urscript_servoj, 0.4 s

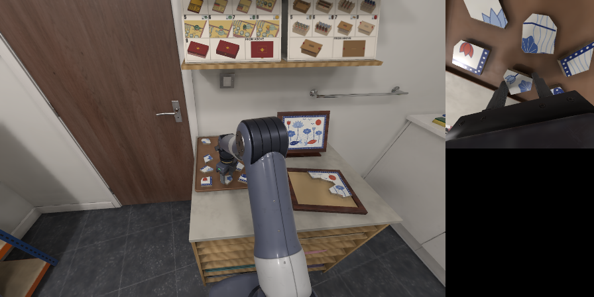R joints -8 47 74 0 58 -37, 572 72 852, 0 -1 -100, 71 -70 0, 54. Torso joints 455. Base. Camera 27 146 1492, 77 -7 -63, -10 -100 0
servoj([-0.1406, 0.8262, 1.3002, -0.0054, 1.0188, -0.6492])
rq_move(131)
set_torso([0.455])
set_base([0.000, 0.000, 0.0000])

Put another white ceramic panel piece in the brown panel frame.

servoj([-0.1399, 0.8083, 1.2952, -0.0051, 1.0416, -0.6500])
rq_move(154)
